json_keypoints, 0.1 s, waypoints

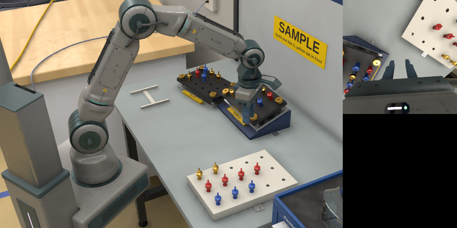R 430 -344 936, 0 1 -100, -99 -12 0, 29. Base. Camera -667 -939 1782, 64 53 -55, 60 -80 -7
{"arm": {"points": [430.3, -345.0, 1056.5, 454.8, -341.3, 936.5, 405.7, -347.3, 936.5]}, "base": [0.0, 0.0, 0.000]}

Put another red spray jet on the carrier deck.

{"arm": {"points": [360.3, -406.7, 1042.2, 384.8, -403.3, 922.2, 335.7, -409.3, 922.2]}, "base": [1.0, -0.1, 0.000]}
